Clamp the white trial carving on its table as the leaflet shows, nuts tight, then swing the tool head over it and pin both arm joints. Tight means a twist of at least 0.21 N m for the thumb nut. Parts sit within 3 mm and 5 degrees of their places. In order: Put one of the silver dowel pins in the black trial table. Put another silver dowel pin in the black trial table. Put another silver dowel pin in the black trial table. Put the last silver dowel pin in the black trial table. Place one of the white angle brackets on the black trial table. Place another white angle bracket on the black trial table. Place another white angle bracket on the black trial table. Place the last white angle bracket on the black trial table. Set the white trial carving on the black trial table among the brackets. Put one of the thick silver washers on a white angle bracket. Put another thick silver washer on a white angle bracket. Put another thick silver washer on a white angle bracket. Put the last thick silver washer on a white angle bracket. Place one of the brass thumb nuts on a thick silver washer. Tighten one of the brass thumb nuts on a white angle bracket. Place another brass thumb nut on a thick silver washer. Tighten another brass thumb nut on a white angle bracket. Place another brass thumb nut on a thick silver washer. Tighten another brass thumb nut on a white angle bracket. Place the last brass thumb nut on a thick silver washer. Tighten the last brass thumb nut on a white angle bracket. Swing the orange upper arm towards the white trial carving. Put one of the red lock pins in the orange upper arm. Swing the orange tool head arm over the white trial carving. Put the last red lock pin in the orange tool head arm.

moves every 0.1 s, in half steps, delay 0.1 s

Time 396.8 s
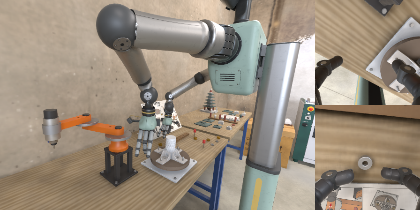C511 R523618538496600493450492414035t500473629i523599632m500526630r477603629e586502551 L491580410500600500515500599074t500547645i523399631m500455646r477399631e476473347

hold
hold
R503500499i500504496
R503506499
R503510499
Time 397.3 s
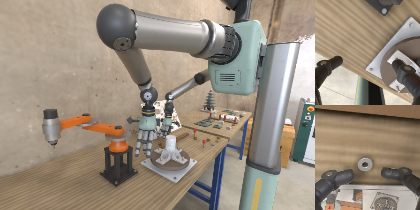C511 R523619538496600493450492414035t500473629i523598633m500526630r477603629e586503551 L491580410500600500515500599074t500547645i523399631m500455646r477399631e476473347

R503510499499500502500
R502510501i500504496
R502510501
R503510499
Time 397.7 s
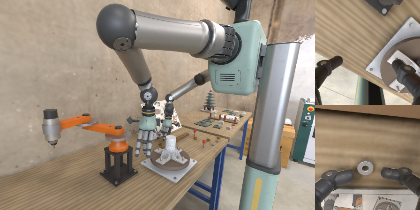C511 R523621538495600493450491414035t500473629i523598633m500526630r477603629e586504550 L491580410500600500515500599074t500547645i523399631m500455646r477399631e476473347

R503510499
R502510501i500506494
R502510501
R503506499i500504496
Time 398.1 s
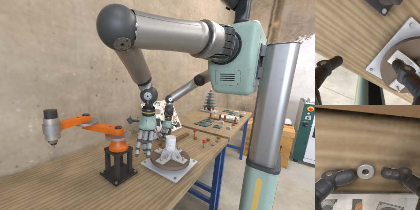C511 R523624538496600493450492414035t500473628i523599632m500526630r477603629e585506549 L491580410500600500515500599074t500547645i523399631m500455646r477399631e476473347

R503498499i500504496
hold
Rt500500501i500504496
hold
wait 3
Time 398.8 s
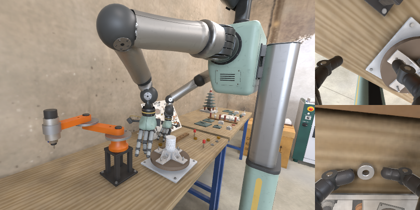C511 R523624538495600493450491414035t500473629i523598633m500526630r477603629e585506549 L491580410500600500515500599074t500547645i523399631m500455646r477399631e476473347

Rt500504500m500496500
Rt500507500m500493500
Rt500510500m500489500
Rt500510500m500489500
Rt500508500m500495500
Rt500496499m500499499
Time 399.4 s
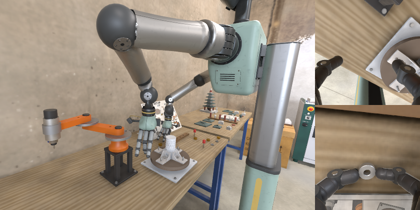C511 R523624538495600493450491414018t500481629i523598633m500517631r477603629e585506549 L491580410500600500515500599074t500547645i523399631m500455646r477399631e476473347

Rt500500497i500502498m500491495r500498502
Rt500504495i500499500m500484491r500495505
Rt500509494i500496503m500483489r500494505
Rt500509495i500496503m500486493r500493506
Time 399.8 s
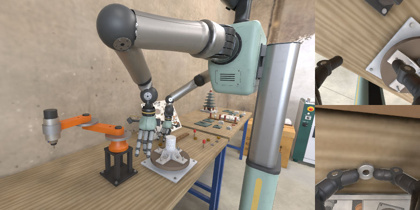C511 R523624538495600493450491414017t500479628i523594636m500514629r477599633e585506549 L491580410500600500515500599074t500547645i523399631m500455646r477399631e476473347

Rt500512494i500497502m500483492r500494505
Ri500498501r500494505
Rt500513494m500483491r500494504
hold
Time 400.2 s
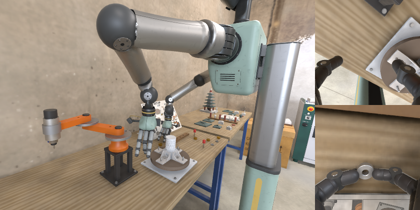C511 R523623538495600493450491414016t500480629i523586642m500514630r477592638e585506549 L491580410500600500515500599074t500547645i523399631m500455646r477399631e476473347

Ri500503498r500497502
R503490499i500503498r500495503
R501474498
R501450494
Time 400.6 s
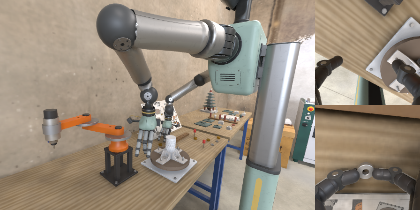C511 R523622538495600493450491414016t500480629i523586642m500514630r477588641e586504550 L491580410500600500515500599074t500547645i523399631m500455646r477399631e476473347

R504426489t500511493m500483490r500497501
R508412473t500510494r500497501
R511410456m500484491r500497501
R514418437r500496502
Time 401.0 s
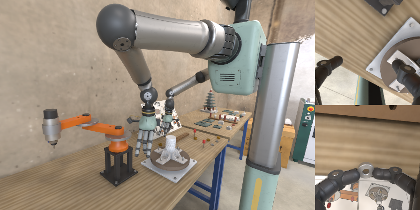C511 R524606533495600493450491414016t500481629i523586642m500514631r477583643e590496556 L491580410500600500515500599074t500547645i523399631m500455646r477399631e476473347

R515426424r500495502e490466506
R513434414e480474498
R513440407e472484489
R515446403e466490483
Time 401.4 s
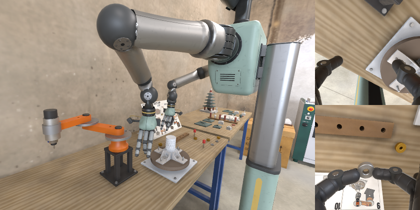C511 R526591516495600493450491414016t500481629i523586642m500514631r477578645e587491556 L491580410500600500515500599074t500547645i523399631m500455646r477399631e476473347

R515450403e454474479
R519456403e449466476
R520458401t500509495m500485491e439458466
R520462401e436466458
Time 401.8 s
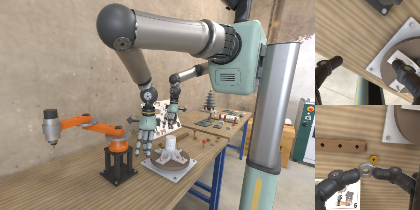C511 R530579492495600493450491414016t500481629i523586642m500514631r477578645e576484551 L491580410500600500515500599074t500547645i523399631m500455646r477399631e476473347

R518464398e433460452
R517468395e430462441
R517474395e432472433
R519482396e434472425
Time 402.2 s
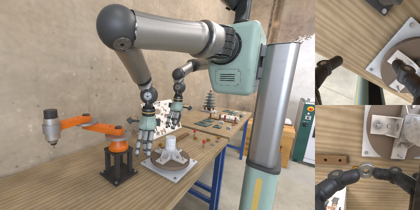C511 R533573469495600493450492414016t500481629i523586642m500514631r477578645e561476538 L491580410500600500515500599074t500547645i523399631m500455646r477399631e476473347

R517490400499500497500e441486421
R519502399e446506415
R520518397
R518542405
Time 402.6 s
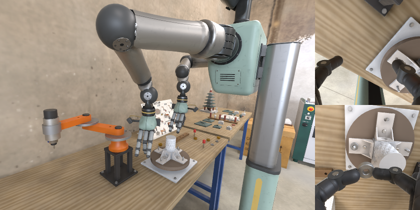C511 R536574447497600493450492414016t500481629i523586642m500514631r477578645e549477520 L491580410500600500515500599074t500547645i523399631m500455646r477399631e476473347

R516562422
R509578446e492572448
R507586467e503574465
R504580484e513574480
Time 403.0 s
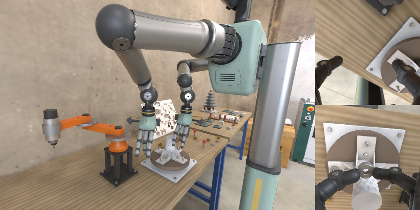C511 R538588435497600493450493414016t500481629i523586642m500514631r477578645e546491507 L491580410500600500515500599074t500547645i523399631m500455646r477399631e476473347

R503564495e519566495
R504548500e519552499
R504532500e515538502
R503516499e509522500
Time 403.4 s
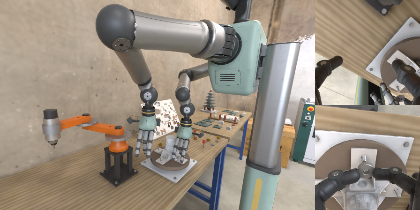C511 R538602433497600493450492414016t500481629i523586642m500514631r477578645e550502506 L491580410500600500515500599074t500547645i523399631m500455646r477399631e476473347

hold
R503498499
hold
hold
R504502502t500507496m500488493
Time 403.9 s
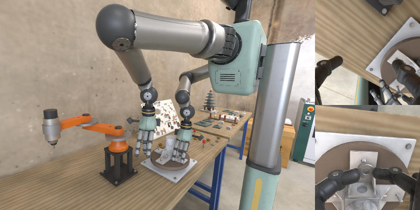C511 R538602433497600493450492414016t500481629i523586642m500514631r477578645e550504506 L491580410500600500515500599074t500547645i523399631m500455646r477399631e476473347

R504506502t500505497m500490494
R504508502t500504498m500491495
R504508502m500492496
R504508502t500503498m500493496
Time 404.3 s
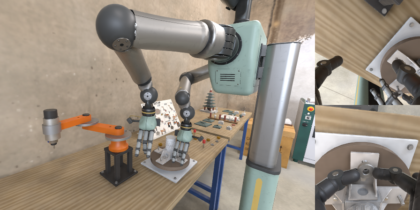C511 R538604433497600493450492414016t500480629i523586642m500514631r477578645e551505506 L491580410500600500515500599074t500547645i523399631m500455646r477399631e476473347

R504508502m500494496
R504510502t500503499
R504510502m500494497e509518500
R504510500r500501500e512524502
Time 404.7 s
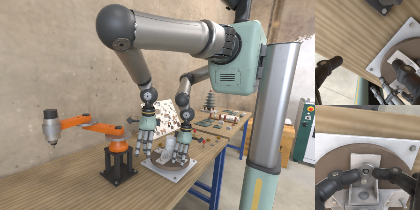C511 R538607434497600493450492414016t500480629i523586642m500514631r477578645e552507506 L491580410500600500515500599074t500547645i523399631m500455646r477399631e476473347

R504510500i500503498r500502499e512522502
R504510500m500495497e509516500
R504508500i500504497r500502499
R504508502
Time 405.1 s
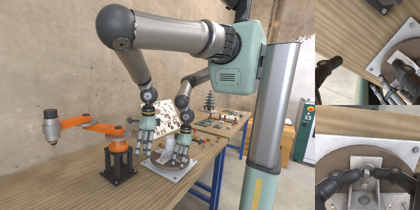C511 R538609434497600493450492414016t500481629i523587641m500514631r477579644e554510506 L491580410500600500515500599074t500547645i523399631m500455646r477399631e476473347

R503506499
R503504499
hold
hold
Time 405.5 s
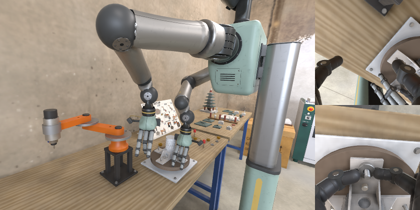C511 R538610434497600493450492414016t500481628i523586642m500515631r477580644e554511506 L491580410500600500515500599074t500547645i523399631m500455646r477399631e476473347

R502498501t500501500m500494497r500502499
hold
hold
R503500499
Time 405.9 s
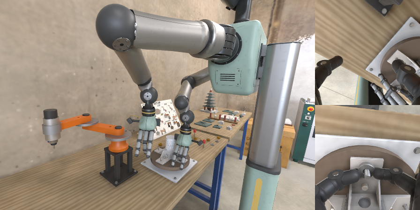C511 R538609434497600493450492414016t500481629i523586642m500514631r477582643e554511506 L491580410500600500515500599074t500547645i523399631m500455646r477399631e476473347

hold
Ri500503498m500497499
Rt500501500i500501500m500500501
Rt500499500m500501500
hold
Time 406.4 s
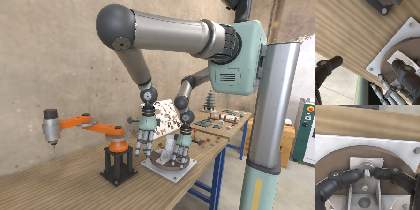C511 R538609434497600493450492414017t500480628i523586642m500515631r477582643e554511506 L491580410500600500515500599074t500547645i523399631m500455646r477399631e476473347

Rt500498500m500502499
Rt500498500m500503500r500501499
Rt500494500i500502499m500506500r500504498
Rt500492501i500509494m500509500r500511494
Rt500494501i500509493m500508500r500512493
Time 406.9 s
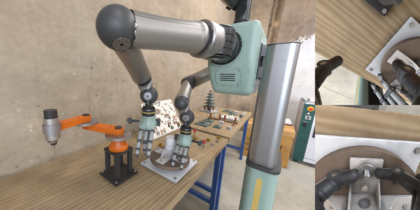C511 R538610434497600493450492414027t500476629i523589640m500520631r477586641e554511506 L491580410500600500515500599074t500547645i523399631m500455646r477399631e476473347

Rt500497500i500507495r500513491
Rt500499500i500504497r500511492
Ri500505496r500508493
Rr500505496
